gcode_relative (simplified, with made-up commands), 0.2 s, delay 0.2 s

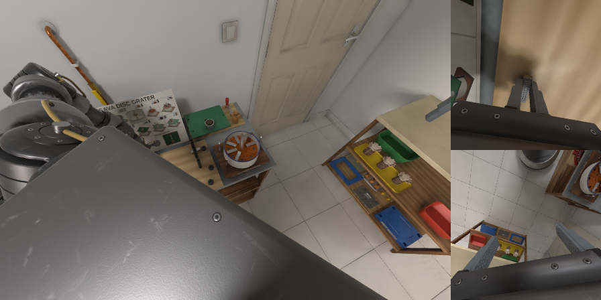R 577 -290 537, 0 0 -100, 0 100 0, 110. L 218 575 26, 0 0 -100, -58 -81 0, 15. Base. Head 32 59. Camera 107 36 813, 43 27 -86, 53 -85 0

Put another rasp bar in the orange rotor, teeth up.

T2 G91 G1 X-0.2 Y-0.5 Z37.9 A0.0 B0.0 C0.0 S8.2
